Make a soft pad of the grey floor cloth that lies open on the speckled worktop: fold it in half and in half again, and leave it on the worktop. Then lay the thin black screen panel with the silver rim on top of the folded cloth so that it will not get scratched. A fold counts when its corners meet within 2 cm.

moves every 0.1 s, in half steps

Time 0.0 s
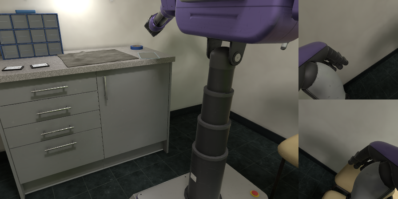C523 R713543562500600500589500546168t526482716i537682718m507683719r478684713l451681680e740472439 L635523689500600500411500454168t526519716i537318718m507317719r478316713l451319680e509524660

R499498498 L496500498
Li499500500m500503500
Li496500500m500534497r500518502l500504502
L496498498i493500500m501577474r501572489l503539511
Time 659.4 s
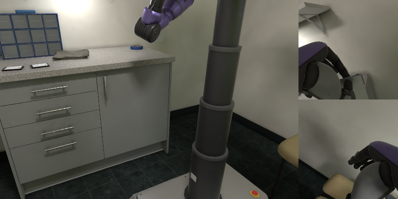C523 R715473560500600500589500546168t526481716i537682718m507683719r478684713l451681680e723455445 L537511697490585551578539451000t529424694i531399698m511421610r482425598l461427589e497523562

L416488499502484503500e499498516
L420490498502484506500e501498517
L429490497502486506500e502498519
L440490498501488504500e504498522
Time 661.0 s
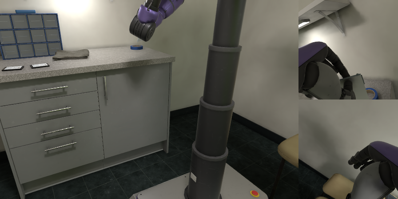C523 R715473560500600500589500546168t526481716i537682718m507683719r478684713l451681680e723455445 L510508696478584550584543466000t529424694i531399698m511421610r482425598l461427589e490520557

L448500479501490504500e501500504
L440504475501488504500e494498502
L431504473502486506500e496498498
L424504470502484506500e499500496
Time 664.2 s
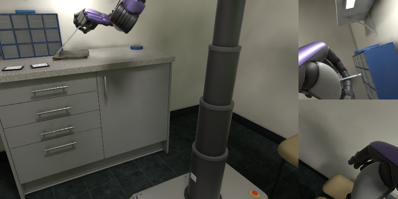C523 R715473560500600500589500546168t526481716i537682718m507683719r478684713l451681680e723455445 L375529649421561509560572535000t529424694i531399698m511421610r482425598l461427589e468507532

L479516496
hold
L497502500500500500500
hold
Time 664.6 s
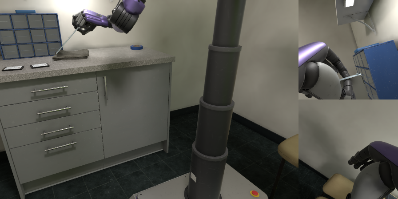C523 R715473560500600500589500546168t526481716i537682718m507683719r478684713l451681680e723455445 L373530649421561509559572535000t529424694i531399698m511421610r482425598l461427589e468507533

hold
hold
L504508499498498504500
L509516498496496508500
L510520497496496508500
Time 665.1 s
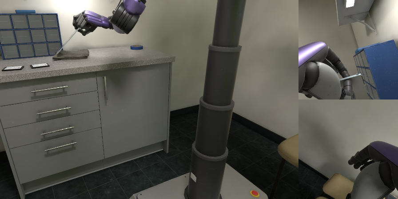C523 R715473560500600500589500546168t526481716i537682718m507683719r478684713l451681680e723455445 L374531648420559508558574535000t529424694i531399698m511421610r482425598l461427589e469508534

L508520497496496508500
L508518497498496507500
L508520497496498505500
L506520501498498504500
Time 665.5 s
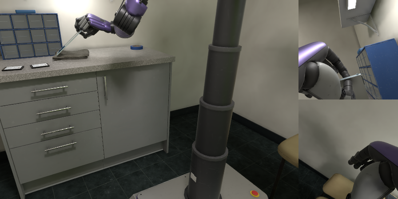C523 R715473560500600500589500546168t526481716i537682718m507683719r478684713l451681680e723455445 L376536648416554504552578535000t529424694i531399698m511421610r482425598l461427589e471510537

L503520500498498504500
L503520500498500504500
L503518500
L502510499
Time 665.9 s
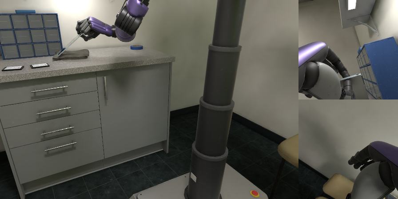C523 R715473560500600500589500546168t526481716i537682718m507683719r478684713l451681680e723455445 L377540648414551503549580534000t529424694i531399698m511421610r482425598l461427589e473511539

Le499500508
hold
hold
hold
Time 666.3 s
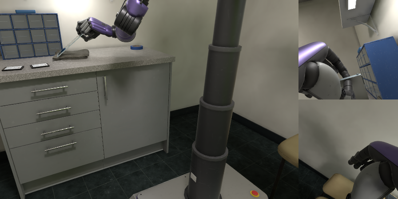C523 R715473560500600500589500546168t526481716i537682718m507683719r478684713l451681680e723455445 L377540648414552503549580534000t529424694i531399698m511421610r482425598l461427589e472511538

hold
L499502498t502491496i501509496
L498502497t500499500i500501500l500500501
L498502497t500501500i500499500l500500501
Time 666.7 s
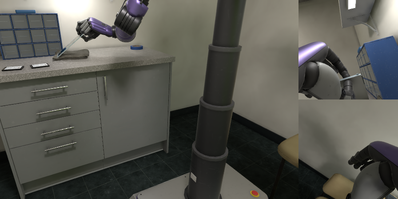C523 R715473560500600500589500546168t526481716i537682718m507683719r478684713l451681680e723455445 L377541648414552503549580534000t528425694i531398698m511421610r482425598l461427589e473511538

L498502497l501500500
L498502497500500497500t500501499i500499499l501500500
L498502497t500500499i500500499
L498502497t500513502i499492500m500501504r500501503l501501502
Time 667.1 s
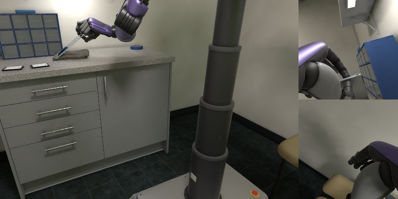C523 R715473560500600500589500546168t526481716i537682718m507683719r478684713l451681680e723455445 L377541647415553503550579534000t528427694i531397697m511421610r482425598l461427589e473511538

L498502497t501513501i499495500m500502509r500503507l502503504
L498502497t502523501i499489500m500501510r500502506l501501504
L498502497502500499500t502514501i500498500m499500511r501503512l501502509
L498502497t501516502i499494500m499500510r501502509
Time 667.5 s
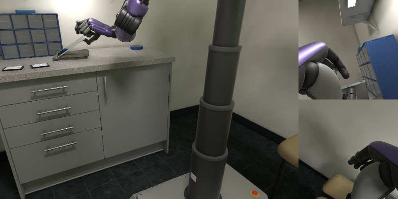C523 R715473560500600500589500546168t526481716i537682718m507683719r478684713l451681680e723455445 L377542647415553503551579535020t530451696i530388698m511423623r483429609l462430597e473511537

L498502497500500497500t499511502i500501500m500501509r501501509l501502509
L498502497t499502501i500503499m500501503r500500502l501501503
L498502497t499493499i501507498m500500495r499499496l501499498
Lt500488498i501508497m500501494r499500495l502499496
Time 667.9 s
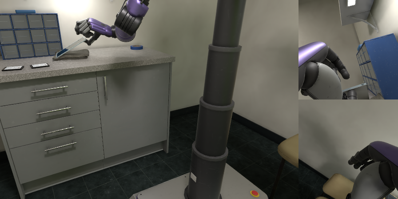C523 R715473560500600500589500546168t526481716i537682718m507683719r478684713l451681680e723455445 L377542646416554503552578535020t529454697i530391696m511424625r483429611l463431600e473511537

Lt500494498i499495501m500500504r500500503l501500503
Lm500500504r500500504l500502504
Lm500500504r500500504l500500503
Lt501500499m500499502l500500501
Lr500500501
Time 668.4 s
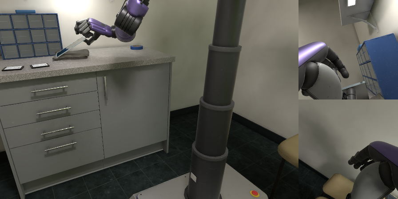C523 R715473560500600500589500546168t526481716i537682718m507683719r478684713l451681680e723455445 L377542646416554503552578535020t529450696i529385698m511425629r483429615l463431603e473511537

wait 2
L499500498
L500502500t500500501
L500506500t500500501
L503508500
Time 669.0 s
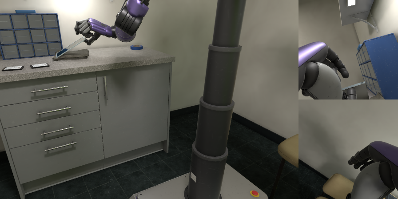C523 R715473560500600500589500546168t526481716i537682718m507683719r478684713l451681680e723455445 L377543646416554503552578535021t529451696i529384698m511424630r483429615l462432604e473511537

L503510500
L503512500t500499499
L504514502500500497500
L504516502
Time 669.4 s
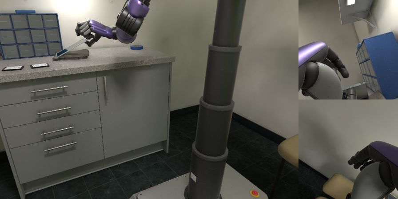C523 R715473560500600500589500546168t526481716i537682718m507683719r478684713l451681680e723455445 L379546647416554503552578535021t529451696i529384698m511424630r483429615l462432604e475512538

L504518502502500496500
L506520501
L506520501502500496500
L506522501502500493500
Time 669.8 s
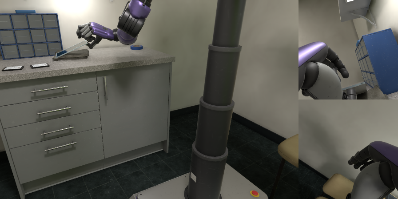C523 R715473560500600500589500546168t526481716i537682718m507683719r478684713l451681680e723455445 L380549647417556504553577536021t529451695i529384698m511424630r483429615l462432604e477513539

L503522500502500493500
L503524500502500493500
L503524500504500492500
L503520500503502490500
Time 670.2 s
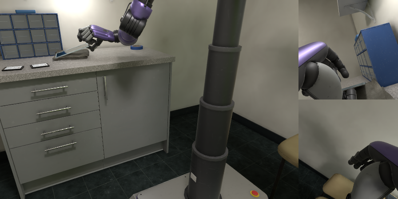C523 R715473560500600500589500546168t526481716i537682718m507683719r478684713l451681680e723455445 L381556648420560505557573538021t529451695i529384698m511424630r483429615l462432604e479514540

L500518500503502490500e505504504
L500518500504500492500t499500500e505504506
L500518500502500493500
L500516500502500493500
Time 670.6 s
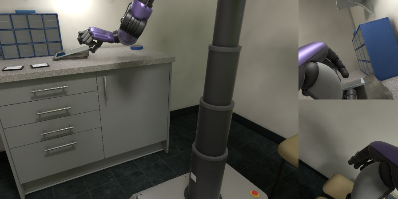C523 R715473560500600500589500546168t526481716i537682718m507683719r478684713l451681680e723455445 L382560648424565507562568539021t529451695i529384698m511424630r483429615l462432604e479515539

L500512500502500493500
L499508498501500494500
L499506498t501500501
L499504498500500497500
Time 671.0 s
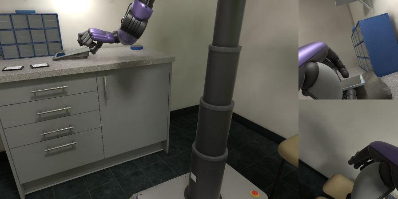C523 R715473560500600500589500546168t526481716i537682718m507683719r478684713l451681680e723455445 L382562648426567507564566540022t528452696i529384698m511424630r483429615l462432604e480515539

hold
L499500498
Lt500499499
Lt500498499
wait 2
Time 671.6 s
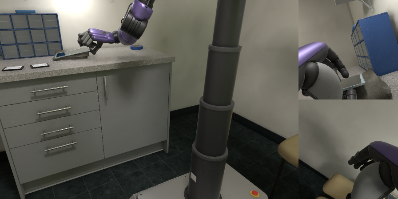C523 R715473560500600500589500546168t526481716i537682718m507683719r478684713l451681680e723455445 L383563648427568507564565540021t529451696i529384698m511424630r483429615l462432604e480515539

hold
L499500498502500499500t500502500i500498500
L499500498502500496500t500504500i500497500
L500498497t500505501i499497501
L503498498502500496500i499498501
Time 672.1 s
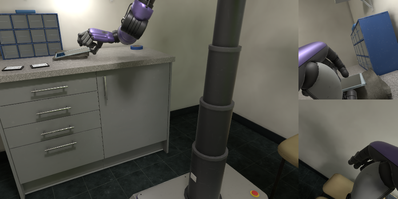C523 R715473560500600500589500546168t526481716i537682718m507683719r478684713l451681680e723455445 L383563648428569508565564540026t529455696i529381698m511424630r483429615l462432604e480515538

L503500498502500493500t497506506i499497505
L503500498t499506507i499496507
L503500498502500496500t501503507i499498506
L503500498502500496500t498503502i499498504
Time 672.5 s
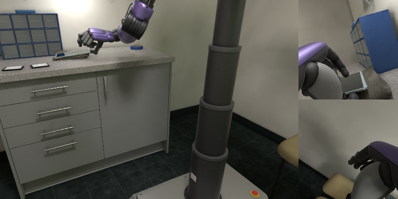C523 R715473560500600500589500546168t526481716i537682718m507683719r478684713l451681680e723455445 L384563648430571509568561541036t527462703i527377705m511424630r483429615l462432604e481515537

L500500497502500496500t496514505i500499506
L500500497502500496500t495514500i499497504
L500500497501500494500t499515507i500499507
L500500497t504497508
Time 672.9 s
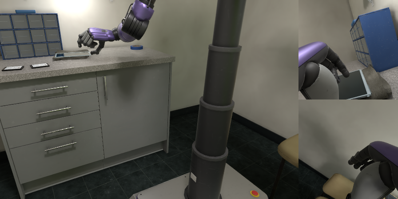C523 R715473560500600500589500546168t526481716i537682718m507683719r478684713l451681680e723455445 L385563648433574510570558542052t523477708i526374712m511424630r483429615l462432604e481516536

L500500497502500499500t504491508i500498505
Lt503487503i499497503
Lt500492501
hold
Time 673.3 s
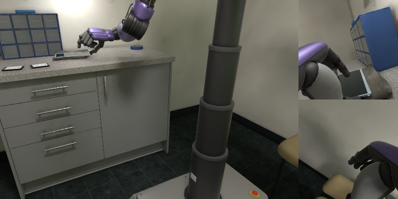C523 R715473560500600500589500546168t526481716i537682718m507683719r478684713l451681680e723455445 L385563647434574511570557542044t527467716i526370718m511424630r483429615l462432604e481516536

hold
Lt499500500
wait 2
L507498502
L516496505
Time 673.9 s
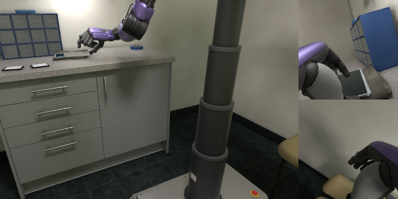C523 R715473560500600500589500546168t526481716i537682718m507683719r478684713l451681680e723455445 L386563648434574511570557542043t526466716i526370718m511424630r483429615l462432604e482516536

L521494507
L518490507
L518480507e504502512
L518466507
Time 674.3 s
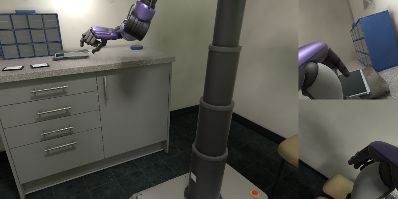C523 R715473560500600500589500546168t526481716i537682718m507683719r478684713l451681680e723455445 L390561649434574511570557542043t526466716i526370718m511424630r483429615l462432604e483516536

L521448507499500498500
L523436507
L523428507502500496500e498502517
L521426507504500492500e495500519
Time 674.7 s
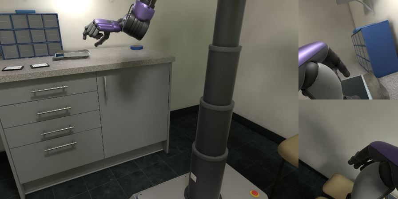C523 R715473560500600500589500546168t526481716i537682718m507683719r478684713l451681680e723455445 L397547651435575511572556542043t526466716i526370718m511424630r483429615l462432604e482516536

L515422506503498488500e494500525
L514422505505498484500e495500532
L514424505505498484500e495500536
L514428505505500486500e496500541
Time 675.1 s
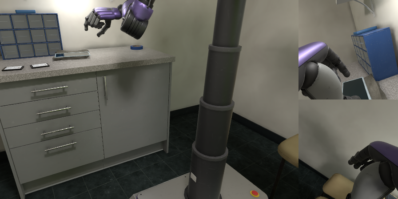C523 R715473560500600500589500546168t526481716i537682718m507683719r478684713l451681680e723455445 L401532653443581514577547544043t526466716i526370718m511424630r483429615l462432604e480515539

L509440505504498489500
L504458502503498490500e513510543
L500480500e517512532
hold
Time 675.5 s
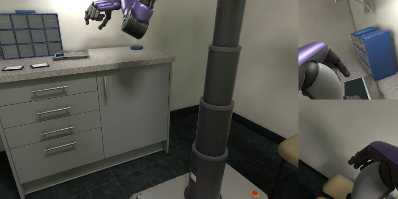C523 R715473560500600500589500546168t526481716i537682718m507683719r478684713l451681680e723455445 L404520654451586517581537545043t526466716i526370718m511424630r483429615l462432604e481516544

hold
L497500500
hold
hold
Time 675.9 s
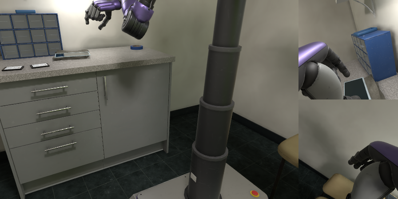C523 R715473560500600500589500546168t526481716i537682718m507683719r478684713l451681680e723455445 L404520654450585516580539546043t526466716i526370718m511424630r483429615l462432604e481516544

hold
hold
hold
hold
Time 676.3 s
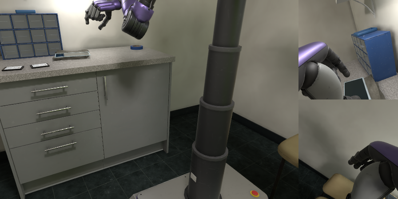C523 R715473560500600500589500546168t526481716i537682718m507683719r478684713l451681680e723455445 L404520654450585516580539546043t526466716i526370718m511424630r483429615l462432604e481516544

hold
hold
hold
hold
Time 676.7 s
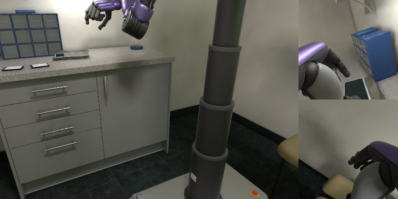C523 R715473560500600500589500546168t526481716i537682718m507683719r478684713l451681680e723455445 L404520654450585516580539546043t526466716i526370718m511424630r483429615l462432604e481516544

done
